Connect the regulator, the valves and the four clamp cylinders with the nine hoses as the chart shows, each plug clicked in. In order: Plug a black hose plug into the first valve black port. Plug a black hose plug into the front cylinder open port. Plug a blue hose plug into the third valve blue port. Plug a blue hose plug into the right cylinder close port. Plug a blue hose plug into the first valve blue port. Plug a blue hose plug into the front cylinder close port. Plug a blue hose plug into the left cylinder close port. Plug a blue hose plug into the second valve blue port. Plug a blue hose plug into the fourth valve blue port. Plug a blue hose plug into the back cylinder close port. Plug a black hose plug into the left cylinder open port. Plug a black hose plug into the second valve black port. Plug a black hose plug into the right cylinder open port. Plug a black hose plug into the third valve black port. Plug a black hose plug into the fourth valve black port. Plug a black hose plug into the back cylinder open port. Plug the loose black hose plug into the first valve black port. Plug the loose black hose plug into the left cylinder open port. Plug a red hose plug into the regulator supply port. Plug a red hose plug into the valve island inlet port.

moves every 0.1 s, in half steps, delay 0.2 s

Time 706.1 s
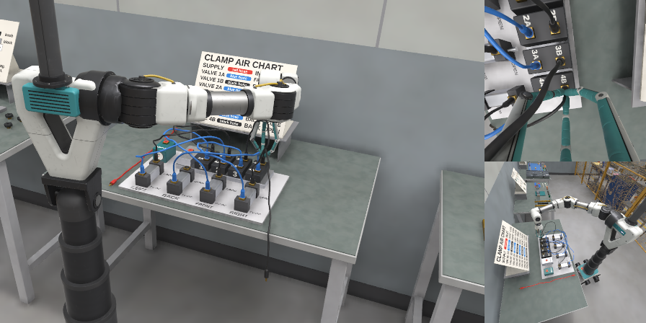C529 R532715652499600499586501551002t500493700i504502698m492506700e531626564

R497494497t500507497i494498498m509493496
R497496500t500504498i498500499m505495497
R497494503t500494499i506505501m497500499
R498490507t500486499i513509501m490504499
R500486513t500478500i519512501m483508499
R501484520t500481501i517510501m482510500
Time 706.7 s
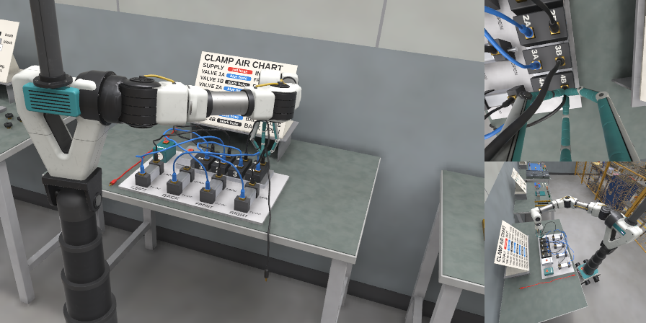C529 R532715652499600499586501551003t500493699i505502698m492506700e531626564

R505478529t500490500m490506500
R508472535t500497500i504502500e482490535
R519466533502504499500
R530462525502508499500
R546458509502514499500
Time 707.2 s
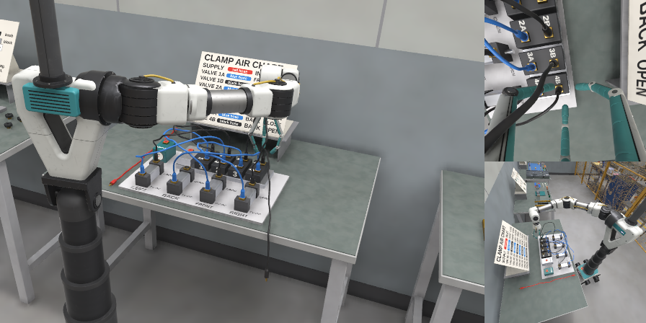C529 R533712656499600500586501551051t500468699i527516700m472516699e529625569

R553458498500518500500
R542468494
hold
hold
hold
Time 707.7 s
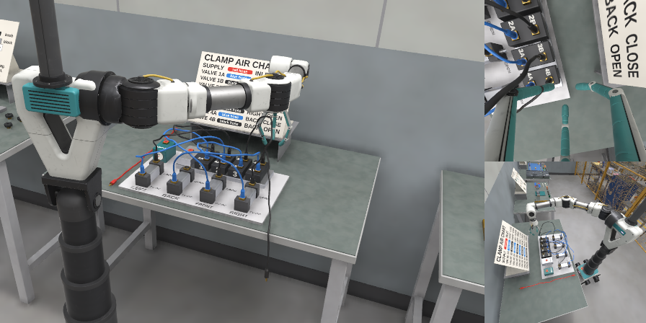C529 R541704660499600500590501545051t500468699i527516700m472516699e528622571

hold
hold
R521480491500510500500
R545466482500520500500i499500500
R563458470502530499500t500504499i494496498m505497499
R565462460500534500500t500502500i499499500m501499500
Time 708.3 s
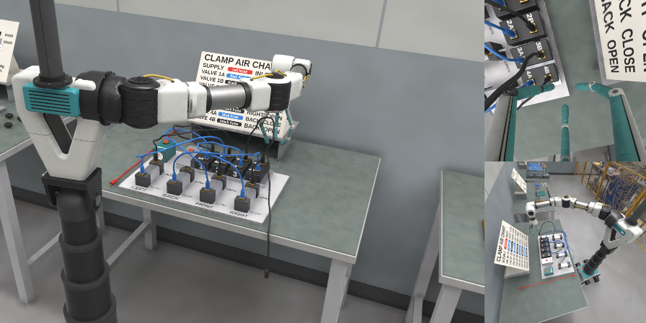C529 R544703660499600500591501542051t500468699i527516700m472516699e528622572

R562466452500538500500t500503500i496498500m504498500
R559466449500542500500t500507499i491495498m509495498
R557466446499546498500t500501500i499499500m501499500
R558464445499548498500i503502501m498501501
R557466446499548498500t500497501
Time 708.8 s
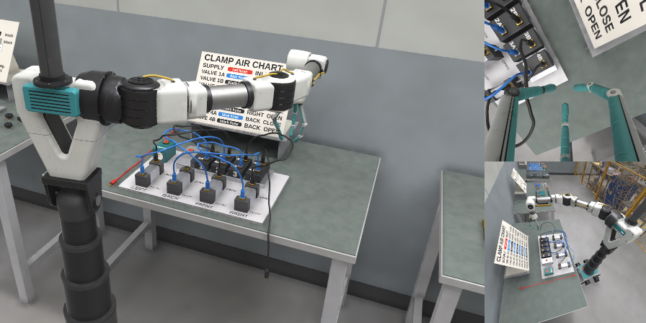C529 R557696653499600500598501519038t500473699i521512699m478513698e531619566

R557468449500548500500t500500501i502501501m499501501
R554470446500548500500
R552472443500548500500t500502500i499499500m501499500
R546474439500548500500m501499500
R539476440500548500500
